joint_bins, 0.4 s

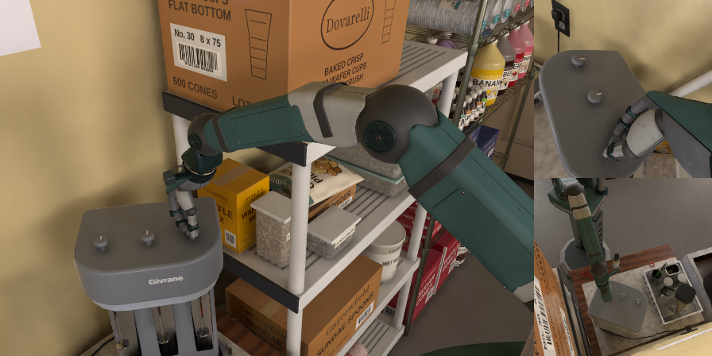R joints -47 49 66 42 15, 505 518 1226, -27 -6 -96, 79 55 -25, 16, tips 17 12 126, 20 42 117, 4 43 116. Torso joints 891. Camera -261 407 1807, 85 -6 -52, -8 -100 0

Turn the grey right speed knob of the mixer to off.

124 130 122 133 80 3 128 128 128 128 128 128 128 128 128 128
